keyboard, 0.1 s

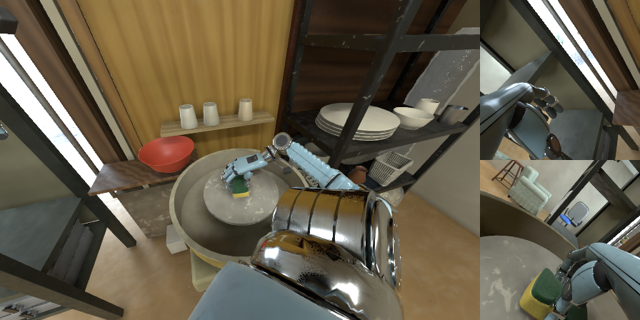R -7 487 447, -6 100 3, -99 -5 -16, 50, tips 16 51 128, 25 118 127, 6 117 127, -11 113 123, -28 115 106. L -459 126 265, 0 100 0, 89 0 -46, 108, tips 16 -23 126, 25 -155 127, 6 -155 127, -11 -156 122, -28 -156 103. Camera 579, 0 62 78, 100 0 0

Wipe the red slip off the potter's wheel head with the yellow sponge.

R> a3 w1 x3
